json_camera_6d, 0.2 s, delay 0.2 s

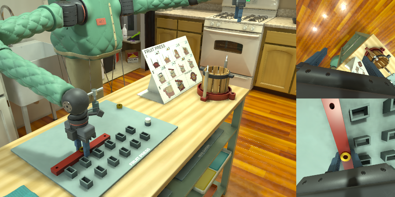R -240 195 922, 0 89 45, 81 27 -52, 32. L 552 -495 1541, 0 89 45, -16 45 -88, 110. Base. Camera 615, 0 -89 -45
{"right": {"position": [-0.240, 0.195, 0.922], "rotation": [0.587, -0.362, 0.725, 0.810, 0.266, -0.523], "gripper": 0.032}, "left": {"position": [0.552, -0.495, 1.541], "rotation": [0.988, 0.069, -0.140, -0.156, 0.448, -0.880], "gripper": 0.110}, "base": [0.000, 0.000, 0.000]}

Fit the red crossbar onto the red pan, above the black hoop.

{"right": {"position": [-0.240, 0.171, 0.909], "rotation": [0.586, -0.362, 0.724, 0.810, 0.267, -0.522], "gripper": 0.000}, "left": {"position": [0.552, -0.495, 1.541], "rotation": [0.988, 0.069, -0.139, -0.156, 0.447, -0.881], "gripper": 0.110}, "base": [0.000, 0.000, 0.000]}
